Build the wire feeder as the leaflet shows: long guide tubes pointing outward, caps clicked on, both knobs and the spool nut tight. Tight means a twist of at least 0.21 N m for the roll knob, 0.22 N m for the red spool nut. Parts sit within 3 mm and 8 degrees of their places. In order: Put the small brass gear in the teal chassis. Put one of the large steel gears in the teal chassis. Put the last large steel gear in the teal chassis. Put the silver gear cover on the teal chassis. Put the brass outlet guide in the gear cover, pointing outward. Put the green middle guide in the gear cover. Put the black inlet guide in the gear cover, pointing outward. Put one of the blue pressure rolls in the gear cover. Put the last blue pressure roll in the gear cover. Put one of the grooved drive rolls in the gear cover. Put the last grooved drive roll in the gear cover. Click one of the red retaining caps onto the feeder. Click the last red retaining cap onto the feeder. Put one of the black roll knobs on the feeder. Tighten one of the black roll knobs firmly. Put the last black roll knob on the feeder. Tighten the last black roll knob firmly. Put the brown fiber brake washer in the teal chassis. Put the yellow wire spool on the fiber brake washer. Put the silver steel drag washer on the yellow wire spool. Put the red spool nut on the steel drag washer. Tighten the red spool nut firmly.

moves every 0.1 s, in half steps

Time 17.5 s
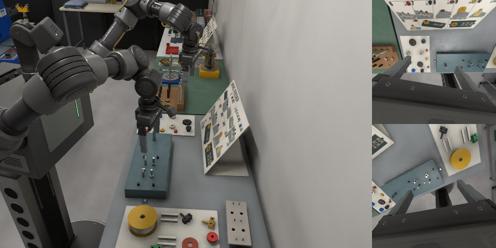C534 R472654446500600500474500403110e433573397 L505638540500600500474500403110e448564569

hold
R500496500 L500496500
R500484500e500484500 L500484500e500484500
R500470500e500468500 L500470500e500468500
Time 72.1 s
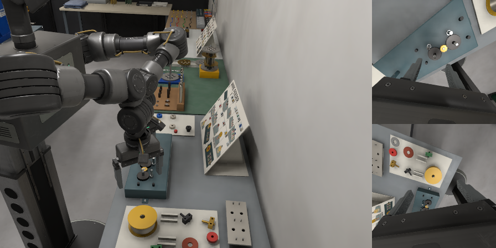C534 R469654401500600500414500450110e430561358 L463684478501600500425500434059e489592526

L507430559501516503500
L512454583502522501497e486450592
L516474597500524500500
L517484602500526500500e479484615
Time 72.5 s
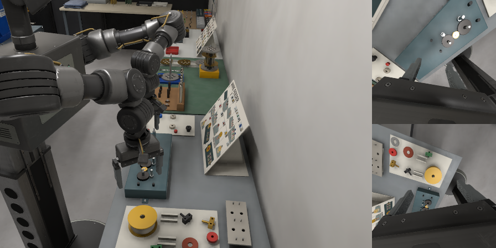C534 R469654401500600500414500450110e430561358 L465675496500600500415500447062e486581544

L518488602502526501500
L517490600502526501505
L517490602500526500500e455500618
L515488601500526500496e445484609
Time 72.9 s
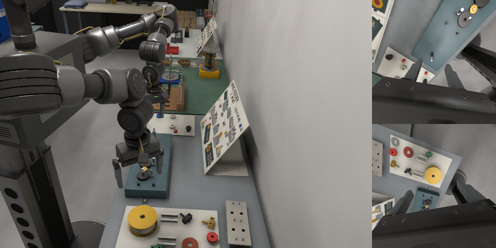C534 R469654401500600500414500450110e430561358 L469672517500600499407500464057e479580570

L515488601500526500500
L515488601502528501496
L513490592503526499500
L512492581503522499500e439514573
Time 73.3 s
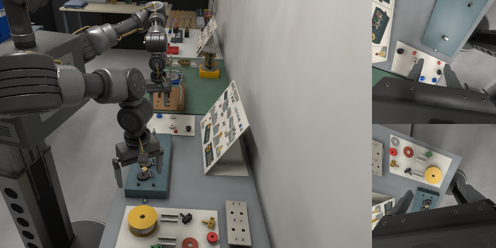C534 R469654401500600500414500450110e430561358 L472670538500600500401500483050e465582593

L512494569502518501500
L508494555500514500500
L505496531501508498500
hold
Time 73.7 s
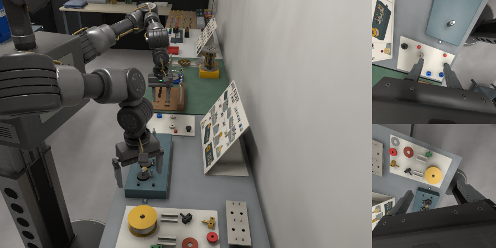C534 R469654401500600500414500450110e430561358 L474669548500600499400500491050e455585603

L502500501502500501500
hold
hold
hold
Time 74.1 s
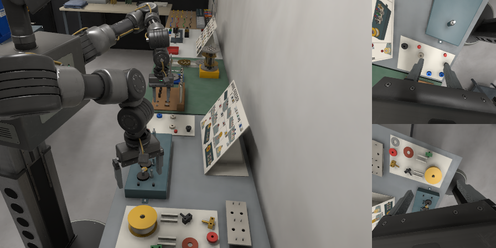C534 R469654401500600500414500450110e430561358 L474669547500600500400500491050e456585603

hold
B500500503
B500500512
B500500526
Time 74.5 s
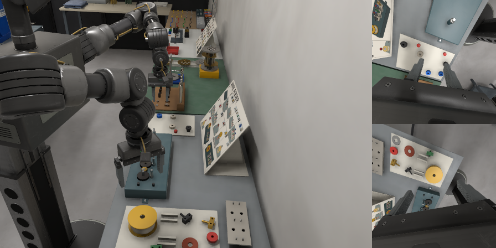C534 R470654403500600500415500448110e432561359 L472669550500600500401500489050e454585604

L499500504 B500500541
R500498506 B500500552
B500500562
B500500568
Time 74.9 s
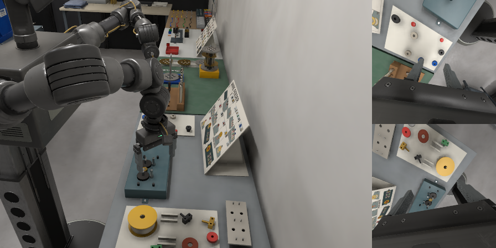C534 R481654423500600500424500435110e448561371 L458669568500600500404500473050e434585616

R499500502 L498498499 B500500573
B500500576
L498500499 B500500575
B500500571
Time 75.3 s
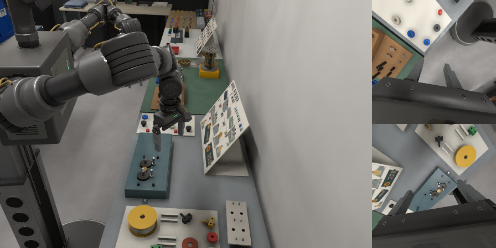C534 R489654451500600500441500420110e469561393 L435669587500600500412500452050e400585629

B500500566
B500500557
B500500547
R501500496 B500500533
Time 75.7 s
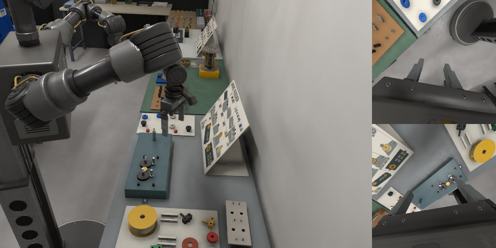C534 R491654470500600500453500412110e481561413 L418669597500600500420500440050e373585633

R502500494 L503498497 B500500521
hold
L503498497
R501500496
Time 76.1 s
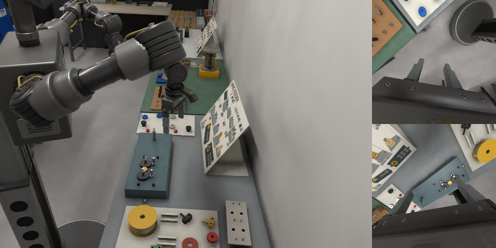C534 R491654474500600500457500410110e483561417 L413669598500600500422500437050e367585634

hold
hold
hold
hold
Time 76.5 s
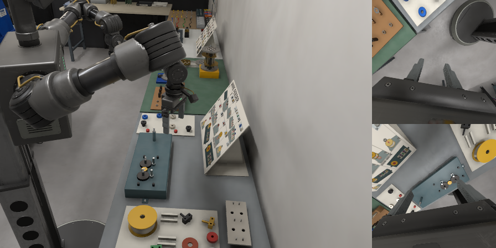C534 R491654474500600500456500410110e483561417 L413669598500600500422500437050e368585633

hold
hold
hold
hold
R516510482500510500500
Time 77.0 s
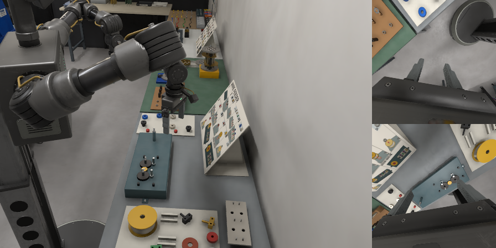C534 R491654474500600500456500410110e483561417 L414669598500600500422500437050e368585633

R534520465500522500497
R550528448500530500500
R558532443500534500506
R558532441500534500500
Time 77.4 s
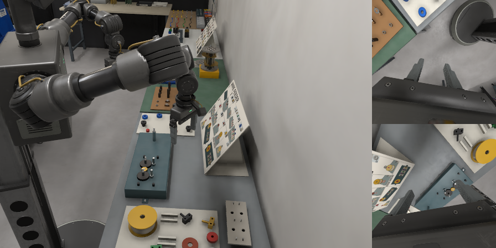C534 R502660463499600500437500422106e485566409 L414669598500600500422500437050e368585634

R556534440500534500500
R556532442501534498500
R556534442499534497497
R556532442498536499507
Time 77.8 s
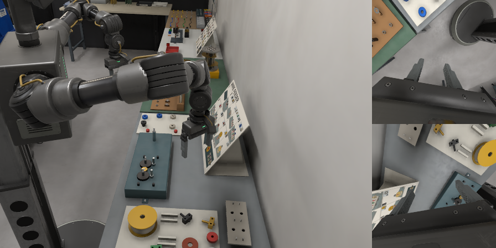C534 R514667450500600500419500441103e487573401 L413669598500600500422500437050e368585634

R556532442500536500500
R555530444501534498500
R554532441501534498497
R553532443500534500500
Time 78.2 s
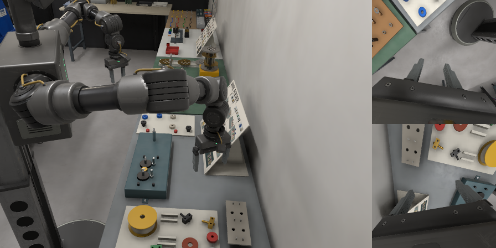C534 R526674438500600500407500464102e488580396 L414669598500600500422500437050e368585634

R556534442500534500505
R557532444499534497500
R555532446499534497500e508546494
R555536444500534500500
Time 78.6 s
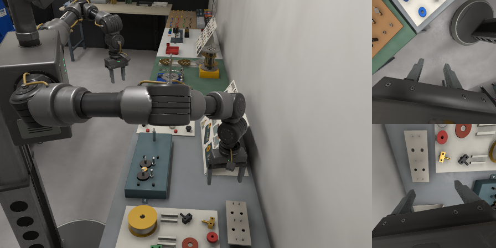C534 R538681426500600500401500489098e489588394 L414669598500600500422500437050e368585634

R555540444500532500500
R549542450499526497500
R540544460499520497503
R529544473
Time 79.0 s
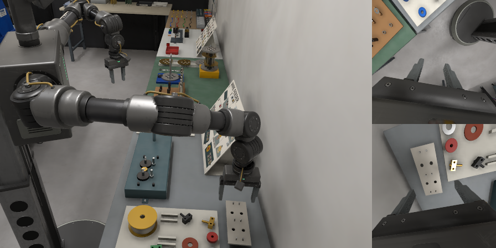C534 R547691416500600500400500507100e491597398 L414669598500600500422500437050e368585634

R519542485500504500500
R513536492500502500495e504540520
R511530493
R509524492
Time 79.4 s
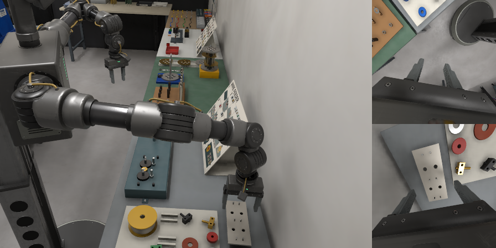C534 R550698413499600500400499508096e492606403 L414669598500600500422500437050e368585633

R508520494
hold
hold
hold
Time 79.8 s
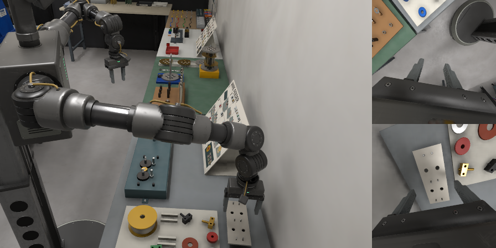C534 R551700413499600500400499508096e493608404 L414669598500600500422500437050e368585633

R500500500
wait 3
R498504499
R496508501
R496514499
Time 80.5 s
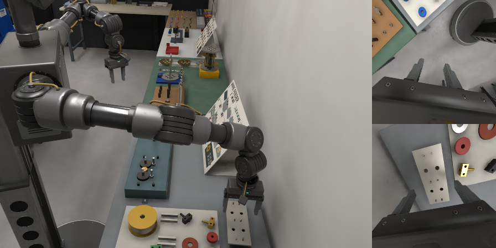C534 R550701413500600500400500508096e493609404 L414669598500600500422500437050e368585633

R498518499
R498526499
R498532499
R500532500
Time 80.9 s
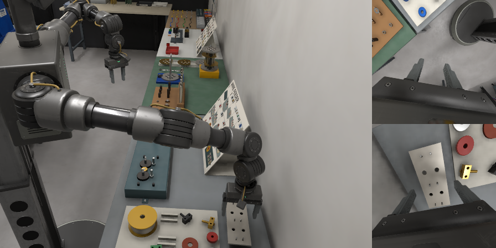C534 R550706413500600500400500508096e493612405 L414669598500600500422500437050e368585633

R500530500
R500528500
R497524501
R500518500
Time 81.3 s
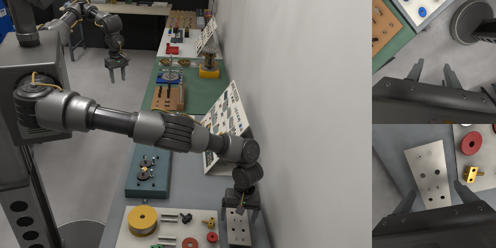C534 R550712413500600500400500508096e492617407 L414669598500600500422500437050e368585633

R500514500
R500512500
R500508500
R500504500
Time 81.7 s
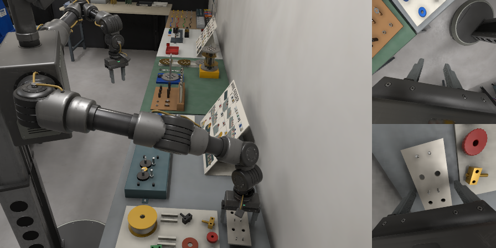C534 R550715413500600500400500508096e492619408 L414669598500600500422500437050e368585633

hold
R500500500
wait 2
R500500500500500500492
hold
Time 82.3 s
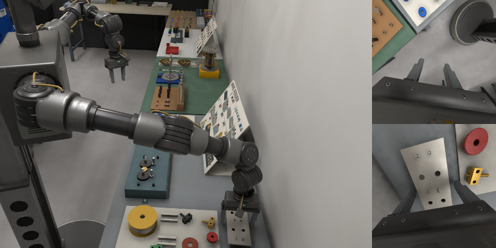C534 R550715413500600500400500508093e492620409 L414669598500600500422500437050e368585633

hold
R501500498500500500492
hold
R500500500500500500492
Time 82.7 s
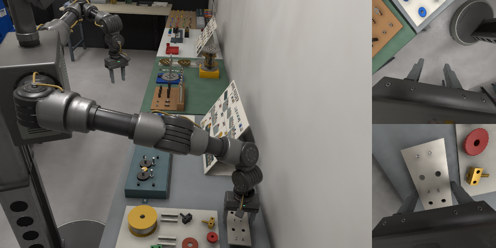C534 R550715413500600500400500508075e492620409 L414669598500600500422500437050e368585633

hold
R500500500500500500492
hold
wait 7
R500488500
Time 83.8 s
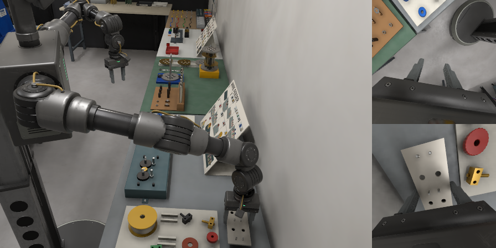C534 R550715413500600500400500508076e492620409 L414669598500600500422500437050e368585633

R500476500
R500462500
R500450500
R498430499
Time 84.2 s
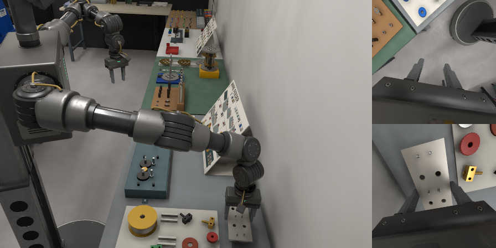C534 R550708413500600500400500508076e493614406 L414669598500600500422500437050e368585633

R496418501
R484410510
R468412521
R443436537
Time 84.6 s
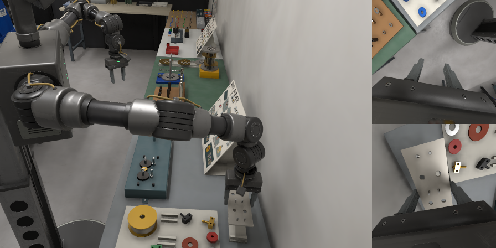C534 R547690415500600500400500508076e491599397 L414669598500600500422500437050e368585633

R422468547500498500500
R414488553
R413496557501498503500
R413500557501498503500
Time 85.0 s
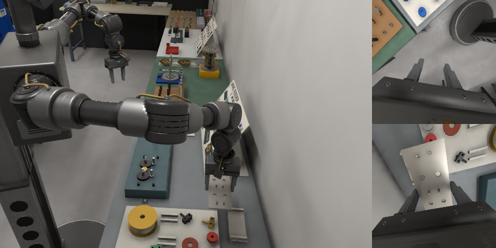C534 R530686426501600500400501506076e488595388 L414669598500600500422500437050e368585633

R413500557
R411500558
R411500558499498502500e504488514
R411500558
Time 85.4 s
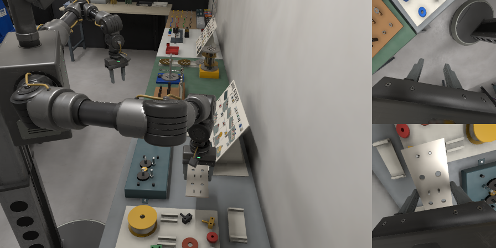C534 R514686436501600500400501506076e488594387 L414669598500600500422500437050e368585633

R411500558
R411500558501498503500e511496539
R411500558
R414498555500498500500
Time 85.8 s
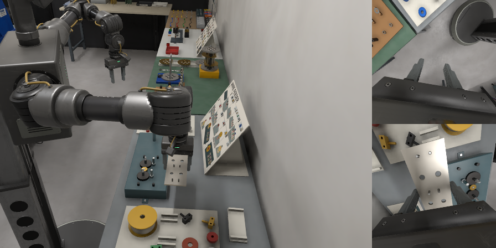C534 R493686450500600500400500504076e490592395 L414669598500600500422500437050e368584634

R416500555500498500500
R426498550
R434500542
R445502535499498502500
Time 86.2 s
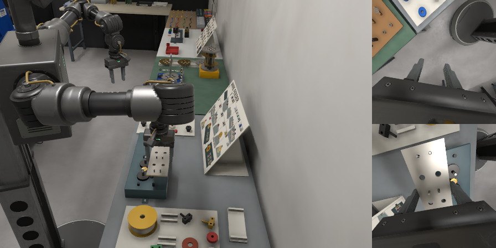C534 R477686461500600500400500504076e493593408 L414669598500600500422500437050e368584634

R453506531e503500551
R461508525
R469512520
R479518512
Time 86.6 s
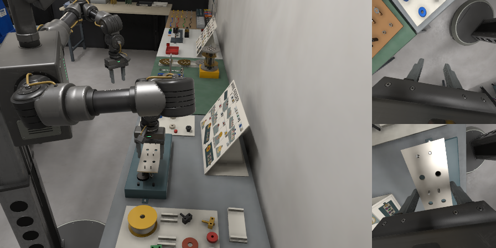C534 R468688467500600500400500503076e493594418 L414669598500600500422500437050e367585633

R488522505
R496520501
R499518497
R500514500
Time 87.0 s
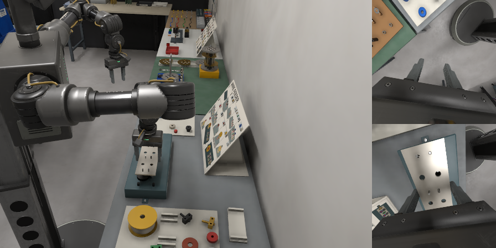C534 R467693467500600500400500503076e493599420 L414669598500600500422500437050e367585633

R500510500
R500506500
hold
hold
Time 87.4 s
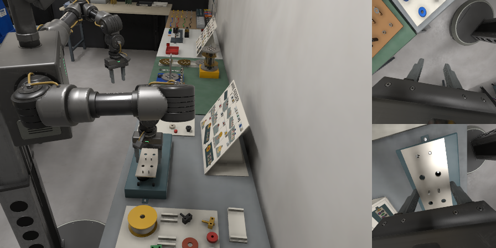C534 R467695467500600500400500503076e494600420 L414669598500600500422500437050e367585633

hold
hold
R498502499503498499500
R498506499
R498510499
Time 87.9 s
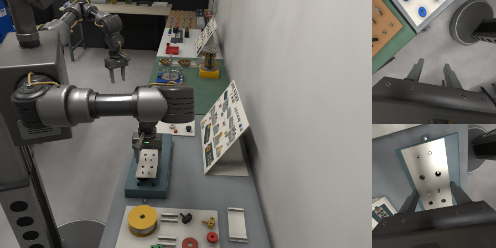C534 R467696467500600501400500502076e494601420 L414669598500600500422500437050e367585633

R498510499
R498508499
R500506500
hold
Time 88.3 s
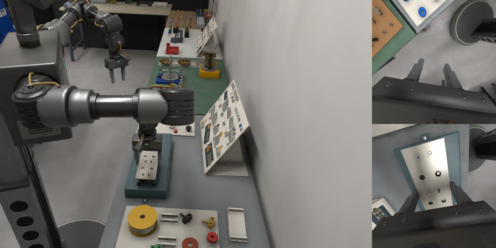C534 R467697467500600501400500502076e494603420 L414669598500600500422500437050e367585633

hold
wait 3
R498500499
R498502499
R498506499
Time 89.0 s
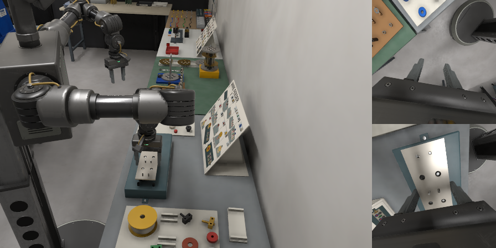C534 R466698467500600501400500502076e494603420 L414669598500600500422500437050e367585633

R500508500
R501510498
R501510498
R500514500
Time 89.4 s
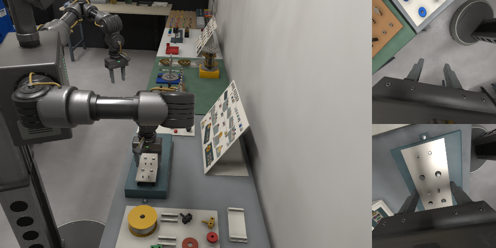C534 R467701467500600501400500502076e494605420 L414669598500600500422500437050e367585633

R500514500
R500514500
R500510500
R498508499
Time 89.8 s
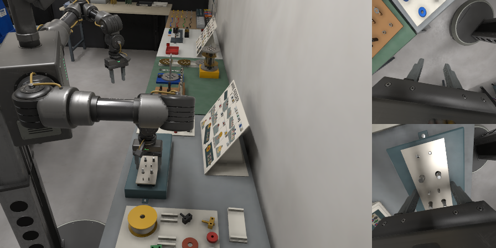C534 R467704467500600501400500502076e494608420 L414669598500600500422500437050e367585633

R498506499
R500506500
R500504500
hold
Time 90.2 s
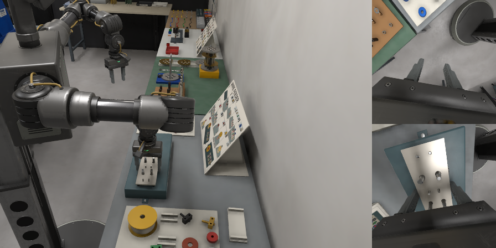C534 R466705467500600501400500502076e494609420 L414669598500600500422500437050e367585633

R500500500500500500500
hold
hold
hold
R500500500500500500514
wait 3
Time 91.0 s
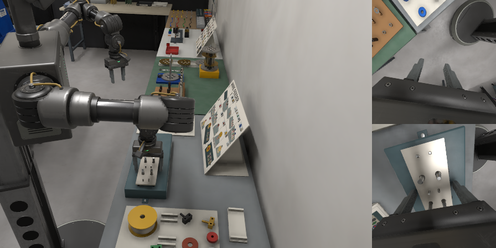C534 R466705467500600501400500502090e494609420 L414669598500600500422500437050e367585633

hold
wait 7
R500490500
R500476500
R500464500
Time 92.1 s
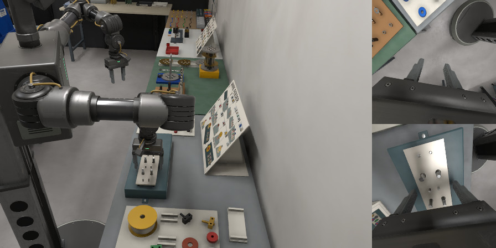C534 R466702467500600501400500502090e494607420 L414669598500600500422500437050e367585633

R501456496498502499503e501458498
R512448489500510500500
R521446479500520500494
R533460468500530500500
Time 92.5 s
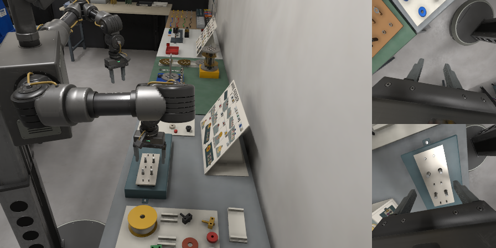C534 R470691465500600501401500512089e493598416 L413669598500600500422500437050e368585633

R539478462499534502500
R542492461499536502497
R542498461500538500494
R544500461500538500500e492494451
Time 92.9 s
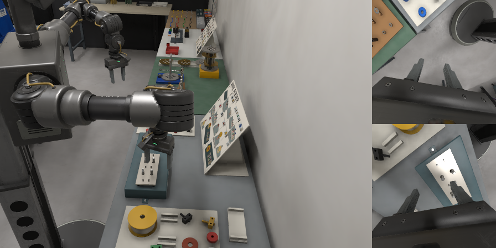C534 R478689456500600501408499539078e492596404 L414669598500600500422500437050e367585633

R542498461500536500497
R542498461498536499500
R542502461498538499496
R543500463500538500500
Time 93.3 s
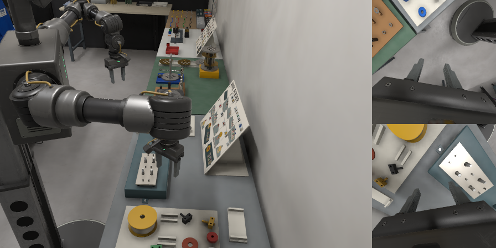C534 R487689448499600500422500562071e490595394 L414669598500600500422500437050e368584634

R541500463501536498497
R541500463501536498500
R542500461500536500497
R542500461500538500500
